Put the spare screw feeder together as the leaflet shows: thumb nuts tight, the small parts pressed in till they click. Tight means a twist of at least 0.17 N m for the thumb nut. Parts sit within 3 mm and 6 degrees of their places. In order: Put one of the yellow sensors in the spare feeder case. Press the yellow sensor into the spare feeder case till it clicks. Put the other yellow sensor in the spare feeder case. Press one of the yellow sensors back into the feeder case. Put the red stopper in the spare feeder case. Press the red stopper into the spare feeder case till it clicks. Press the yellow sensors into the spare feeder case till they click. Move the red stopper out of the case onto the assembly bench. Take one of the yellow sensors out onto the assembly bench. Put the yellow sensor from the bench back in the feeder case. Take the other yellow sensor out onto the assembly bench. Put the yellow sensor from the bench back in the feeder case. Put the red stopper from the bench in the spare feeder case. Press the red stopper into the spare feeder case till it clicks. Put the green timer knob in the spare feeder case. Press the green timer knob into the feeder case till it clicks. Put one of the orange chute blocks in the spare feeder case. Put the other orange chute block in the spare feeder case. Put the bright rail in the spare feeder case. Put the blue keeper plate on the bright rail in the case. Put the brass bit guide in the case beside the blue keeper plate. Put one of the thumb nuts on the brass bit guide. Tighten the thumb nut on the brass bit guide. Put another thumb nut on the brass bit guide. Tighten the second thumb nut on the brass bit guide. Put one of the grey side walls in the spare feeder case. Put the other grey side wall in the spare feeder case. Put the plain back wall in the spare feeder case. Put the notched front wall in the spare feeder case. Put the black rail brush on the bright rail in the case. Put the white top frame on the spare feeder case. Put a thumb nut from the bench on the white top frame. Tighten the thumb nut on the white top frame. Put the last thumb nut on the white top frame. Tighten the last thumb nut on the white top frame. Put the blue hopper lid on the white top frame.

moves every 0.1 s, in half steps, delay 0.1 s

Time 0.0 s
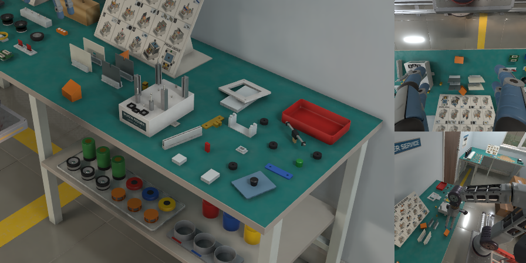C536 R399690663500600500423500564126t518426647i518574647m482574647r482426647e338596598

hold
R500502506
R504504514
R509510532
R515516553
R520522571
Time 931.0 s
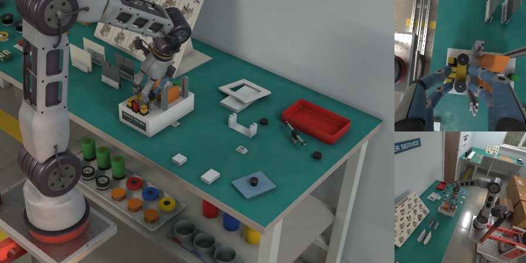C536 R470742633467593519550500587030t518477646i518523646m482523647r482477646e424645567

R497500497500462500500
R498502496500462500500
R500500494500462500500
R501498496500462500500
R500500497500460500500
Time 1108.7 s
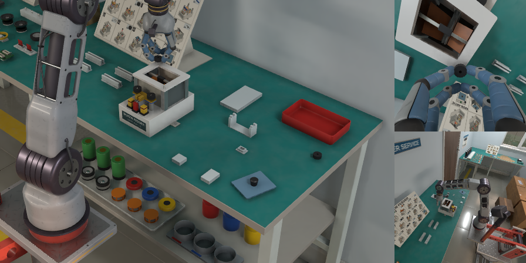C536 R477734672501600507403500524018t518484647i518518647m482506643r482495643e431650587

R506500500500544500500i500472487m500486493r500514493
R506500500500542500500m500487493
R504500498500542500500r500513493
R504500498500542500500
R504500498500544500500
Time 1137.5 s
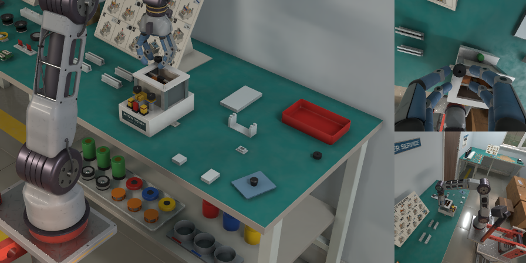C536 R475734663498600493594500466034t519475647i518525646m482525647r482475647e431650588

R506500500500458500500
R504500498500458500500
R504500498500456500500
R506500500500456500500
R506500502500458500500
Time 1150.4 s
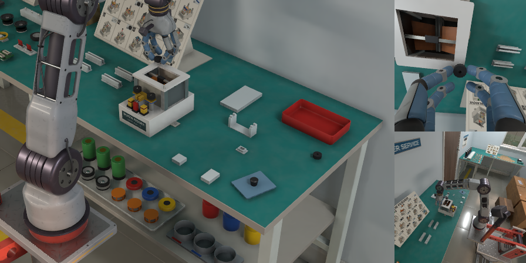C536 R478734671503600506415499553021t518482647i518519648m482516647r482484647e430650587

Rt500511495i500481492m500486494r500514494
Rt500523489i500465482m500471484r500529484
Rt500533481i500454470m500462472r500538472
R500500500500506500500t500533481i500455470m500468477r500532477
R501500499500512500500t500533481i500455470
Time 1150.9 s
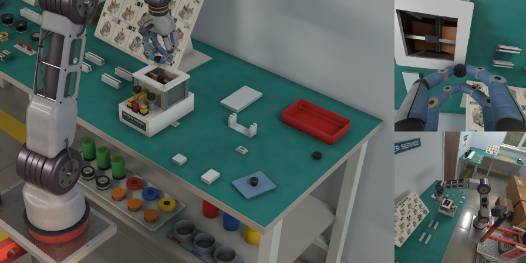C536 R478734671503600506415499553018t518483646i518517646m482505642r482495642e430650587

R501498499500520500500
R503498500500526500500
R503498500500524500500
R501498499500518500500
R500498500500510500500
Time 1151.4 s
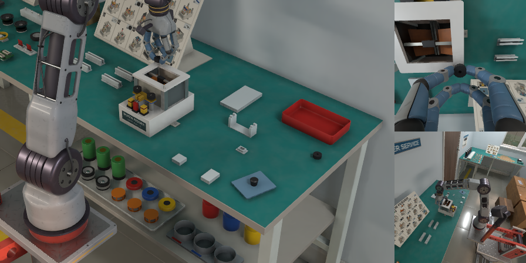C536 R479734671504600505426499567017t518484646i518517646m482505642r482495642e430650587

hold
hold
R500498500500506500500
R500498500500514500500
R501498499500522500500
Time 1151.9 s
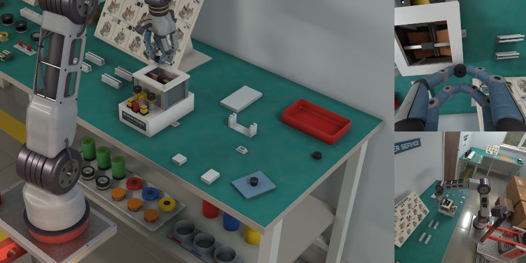C536 R479734671505600505430499571017t518483646i518517646m482505642r482495642e430650587

R501498499500526500500
R501498499500524500500
R503498500500518500500
R501498501500510500500
hold
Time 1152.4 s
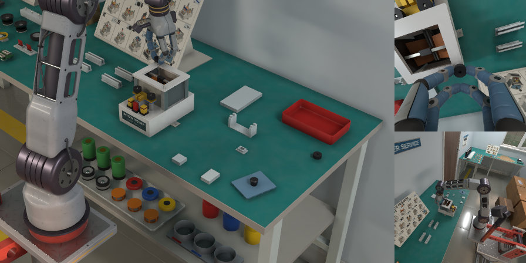C536 R480734670505600504444500583017t518483646i518517646m482505642r482495642e430650588

hold
R500498500500506500500t500532482i500456471m500470479r500530479
R501498499500514500500t500530484i500458474m500472482r500528482
R503498497500526500500t500529485i500460476m500474483r500526483
R501498496500534500500t500528486i500461477m500475484r500525484
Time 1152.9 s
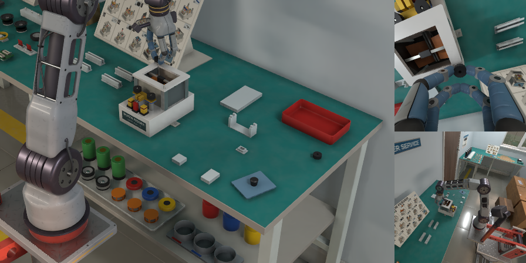C536 R480734670506600504449500586017t518483646i518517646m482505642r482495642e430650587

R501498496500540500500t500527486i500462478m500475485r500524485
R501498496500540500500t500526487i500462479m500476486
R502500494500540500500i500463479r500523486
R502498494500540500500
R502498494500540500500i500463480m500477486
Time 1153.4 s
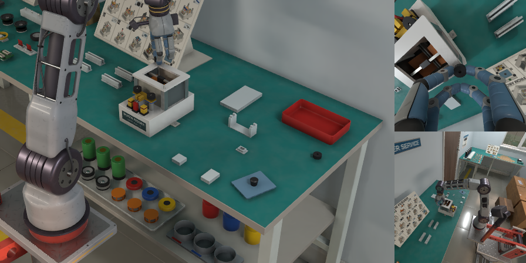C536 R480734668507600502481499598018t518483646i518517647m482505642r482495642e430650587

R501498496500538500500
R501498496500530500500
R500500497500520500500
R501500499500512500500
hold
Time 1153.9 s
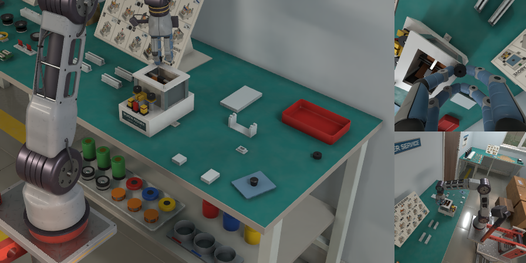C536 R480734667507600500506499600018t518483646i518517647m482505642r482495642e430650587

hold
R500498500500506500500
R501498499500514500500
R500500497500524500500
R500500494500532500500
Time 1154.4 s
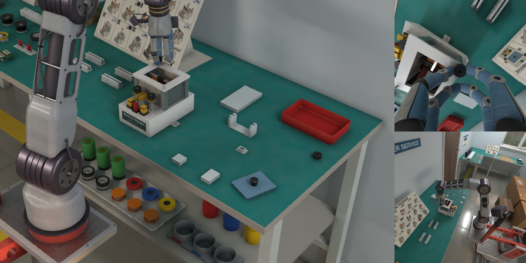C536 R481734667507600500514499599018t518483646i518517647m482505642r482495642e430650587

R500498494500538500500
R500498494500540500500
R498500496500540500500
R498500496500540500500
R498500496499540501500
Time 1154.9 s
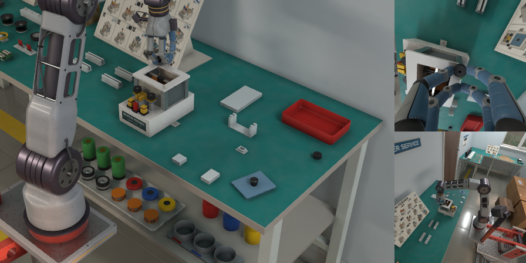C536 R480734666507600497545499589018t518483646i518517647m482505642r482495642e430650587

R497500497499538501500
R497500497500530500500
R499500499500522500500
R500500500500512500500
R500500500
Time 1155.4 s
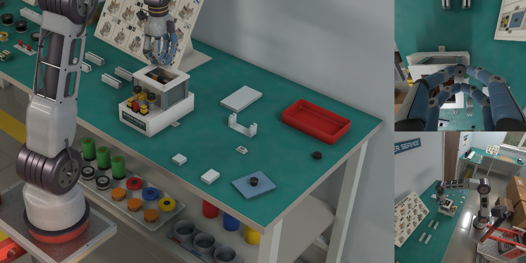C536 R479734665505600495567500575018t518483646i518517647m482505642r482495642e430650588

hold
hold
R500500500500506500500
R499498499500514500500
R497498497500526500500
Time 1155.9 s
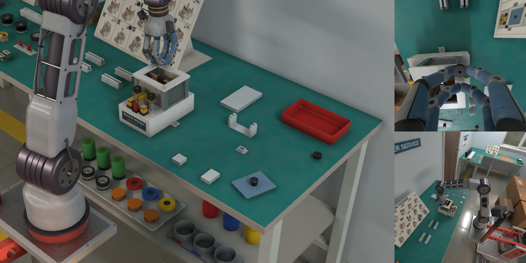C536 R479734665505600495570500571018t518483646i518517647m482505642r482495642e430650588

R496498496500534500500
R496498496500538500500
R496500496500540500500
R496500496501540501500
R496500496501540501500
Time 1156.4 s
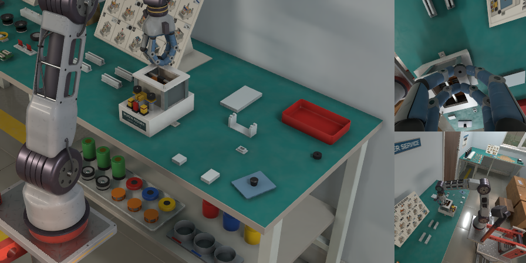C536 R478734664504600494589500546018t518483646i518517647m482505642r482495642e430650588

R494500498500540500500
R494500498500538500500
R496500499500530500500
R497500497500520500500
R499500499500510500500
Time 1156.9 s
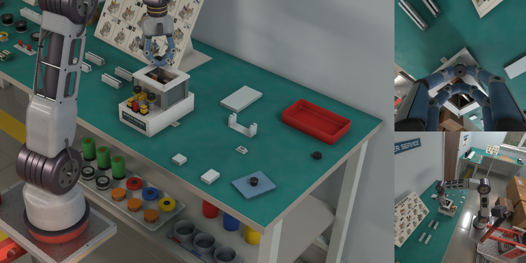C536 R477734663502600493598499519018t518483646i518517647m482505642r482495642e430650587

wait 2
Rt500519491i499471486m500482490r500517490
Rt500507498i500490497m500494498r500506498
Rt500499500i500500501m500500501r500500501
Ri500501500m500501500r500500499
R500500500r500500499
Rt500500499i500500499m500500499r500500499
Rt500498500i500502500m500502500r500498500
Rt500493500i500506499m500510501r500490501
Rt500492500i500506499m500513502r500486502
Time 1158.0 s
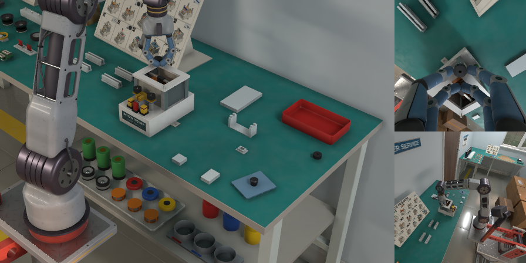C536 R477734663502600494598499517025t518480646i518520647m482508643r482492643e430650587

Rt500496500i500504499m500513502r500487503
Ri500501500m500509502r500491502
Rt500502500r500495502
Rm500503501
hold
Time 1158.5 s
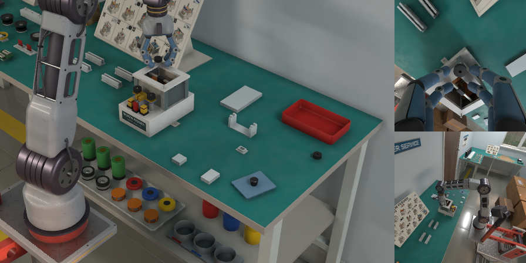C536 R477734663502600494598499517033t518476646i518525647m482524646r482476646e430650587

Rr500499500
hold
hold
R500498500
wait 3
Rt500501500i500498500m500499500r500501500
Rt500505500i500495500m500496500r500505500
Rt500508500i500492500m500492500r500508500
Rt500510500i500489500m500490500r500511500
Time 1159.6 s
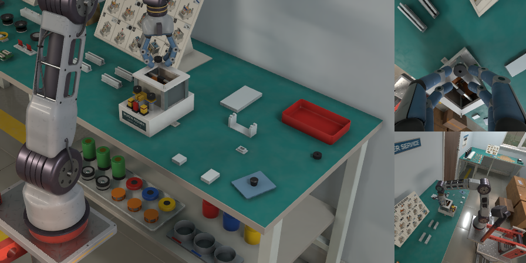C536 R477734663502600494598499517025t518480646i518521647m482521646r482479647e430650587

Rt500503500i500494499m500495499r500505499
Rt500511495i500482492m500484493r500516493
Rt500521489i500469483m500473485r500527485
Rt500525486i500464478m500471482r500529482
R500498500500502500500i500465480m500479488r500521487
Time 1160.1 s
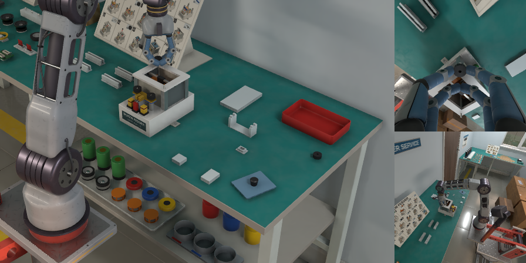C536 R477734663502600494598499517018t518483646i518517646m482505641r482495641e430650587

R499498501500506500500t500526487i500463479m500477487r500523487
R499498501500514500500
R497498500500524500500
R496498499500532500500
R494498500500536500500
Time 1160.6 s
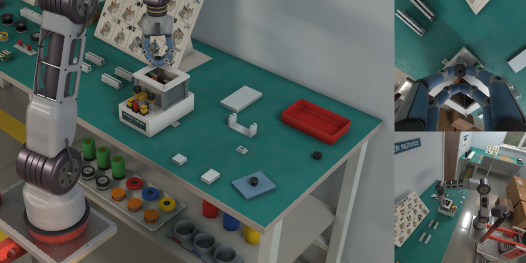C536 R476734663501600493600499503018t518483646i518517646m482505641r482495642e430650588

R494498500500538500500
R494498500500538500500
R494498500500536500500
R497498500501528501500
R497498500501520501500
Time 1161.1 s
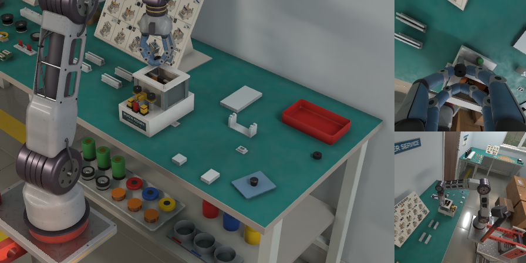C536 R475734663498600493596500473018t518483646i518517646m482505641r482495642e430650588

R500498500500512500500
R500498500
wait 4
R501496499
hold
hold
hold
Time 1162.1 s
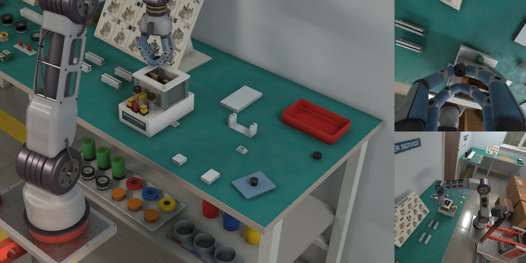C536 R475734663498600493595500468018t518483646i518517646m482505641r482495642e430650588

R500496500501506499500
R500496500501514499500
R497496500500524500500
R496496502500532500500
R496496502500536500500
R496496502501538499500
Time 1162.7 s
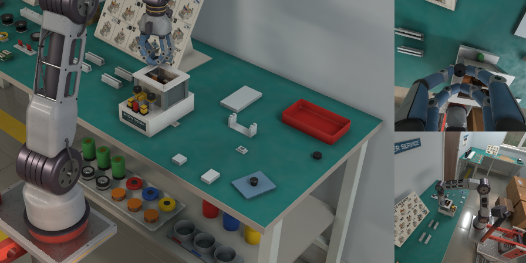C536 R474734664497600493588499452018t518483646i518517646m482505641r482495642e430650588

R497496503500538500500
R497496503500536500500
R499496501501530501500
R499496501501522499500
R500496500501512499500
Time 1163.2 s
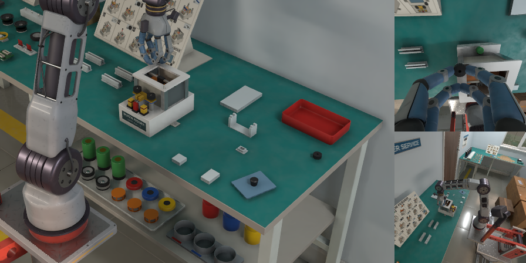C536 R473734664495600495570500429018t518483646i518516646m482505641r482495642e431650588

hold
hold
R500496500500506500500
R501496501500514500500
R500496503500524500500
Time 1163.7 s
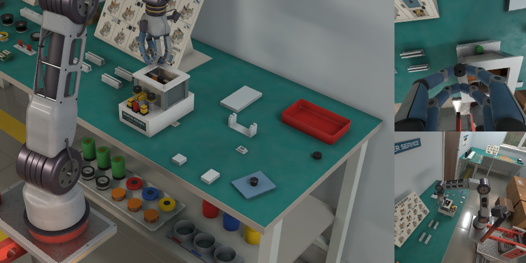C536 R473734665495600495566500425018t518483646i518516646m482505641r482495642e431650588

R499496504501532499500
R498496506501536499500
R498496506501538499500
R499498504500538500500
R499498504500538500500
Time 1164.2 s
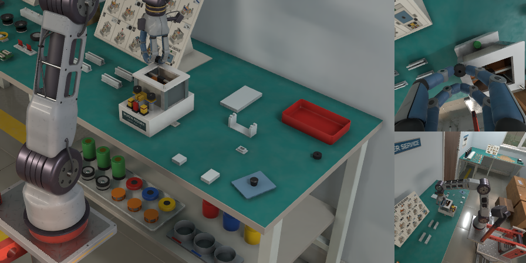C536 R472734666494600497543500410018t518483646i518516646m482505641r482495642e431650588

R499498504500530500500
R500496503501520499500
R501498501501510499500
hold
hold
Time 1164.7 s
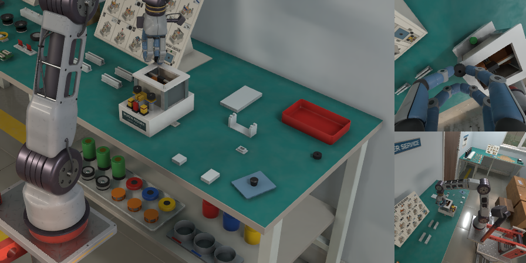C536 R472734666493600498525500403018t518483646i518516646m482505641r482495642e431650588

hold
R501496501500506500500
R500496503500514500500
R499496504500524500500
R499496504499532499500
R500496506499536499500
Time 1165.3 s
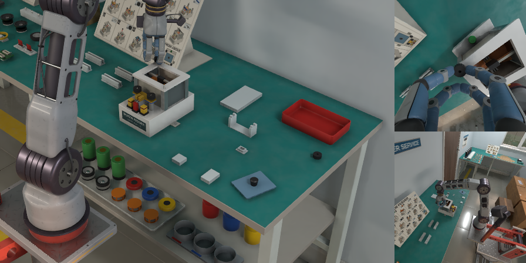C536 R472734667493600499513500401018t518483646i518516646m482505641r482495642e431650588

R500496506501538499500
R502496504501538499500
R502496504500536500500
R502496504500528500500
R503496503500520500500
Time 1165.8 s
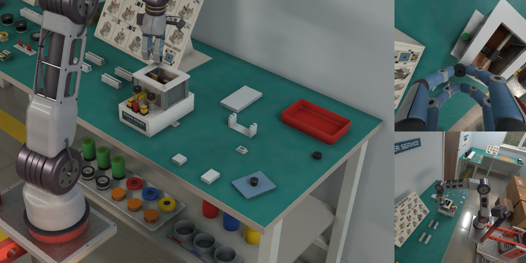C536 R472734668493600501482499402018t518483646i518517646m482505641r482495642e431650588

R501496501
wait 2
Rt500514495i499480492m500488494r500512494
Rt500499500i500499500m500499500r500501500
Ri500501500m500501500r500499500
hold
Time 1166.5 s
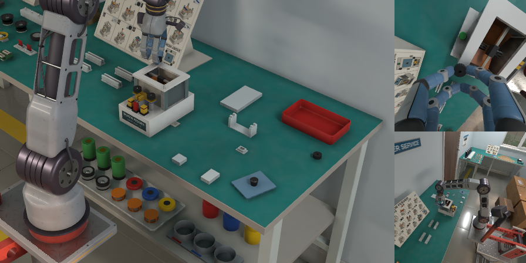C536 R472734669493600501476499403021t518482646i518518647m482506642r482494643e431650588

Rt500500499i500500499m500500499r500500499
Rt500499499i500500499m500500499r500500499
Rt500495499i500504499m500505500r500495500
Rt500493501i500507500m500513503r500487503
Ri500505500m500514504r500486504
Rt501498501m500512504r500488504
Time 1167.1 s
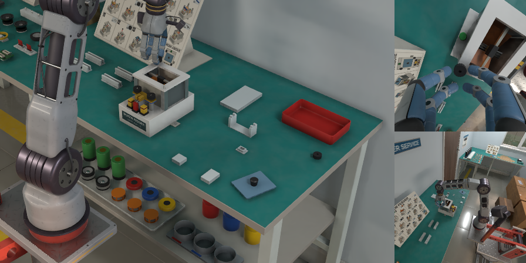C536 R472733669493600501476500403034t518475646i518525646m482517644r482483645e431650588

Rm500507502r500493502
Rm500504501
Rt500501500r500498500
hold
Rm500501500r500499500
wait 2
R500502500
hold
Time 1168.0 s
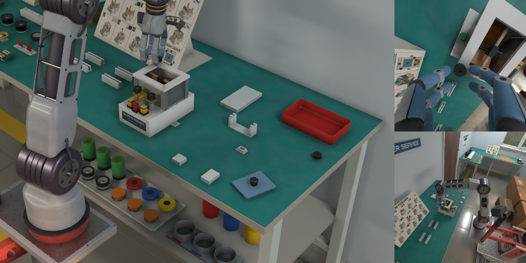C536 R472733669493600501476499403034t519475647i518525646m482525646r482475647e431650588

hold
hold
R500500500500496500500
R499500499500488500500
R498500496500478500500
R500500494500468500500
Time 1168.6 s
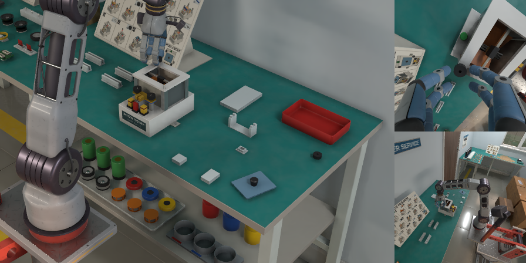C536 R472734668493600501483499401034t519475647i518525646m482525646r482475647e431650588

R500500494500462500500
R500500494500458500500
R500500494500458500500
R501500493500458500500
R502500494500458500500
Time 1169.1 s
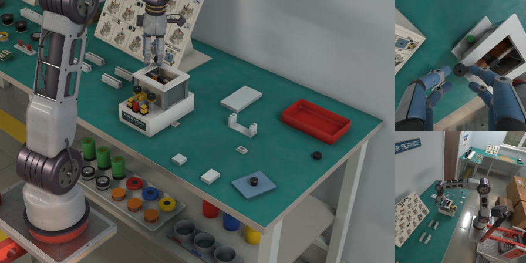C536 R472734667493600498518500402034t519475647i518525646m482525646r482475647e431650588

R502500494500458500500
R501500496500458500500
R502500494500458500500
R502500494500458500500
R504500496500458500500
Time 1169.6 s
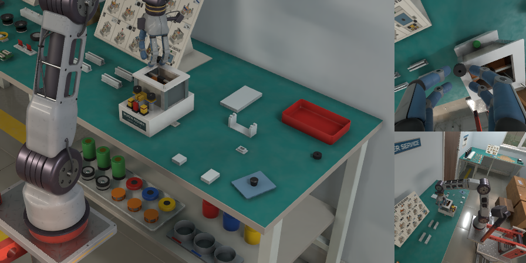C536 R473734665494600496552500415034t519475647i518525646m482525646r482475647e431650588

R504500496500458500500
R504500496500458500500
R504502496500458500500
R504502496500458500500
R505500497500458500500
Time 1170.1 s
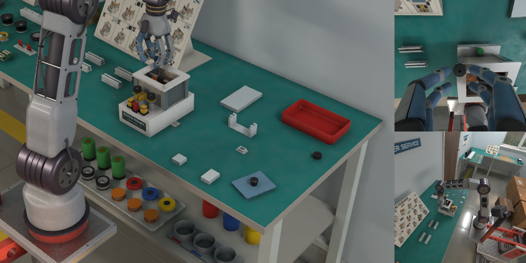C536 R474734664496600494580500439034t519475647i518525646m482525646r482475647e431650588

R504498496500458500500
R505500497500458500500
R505502497500460500500
R507502498500460500500
R507500498500458500500
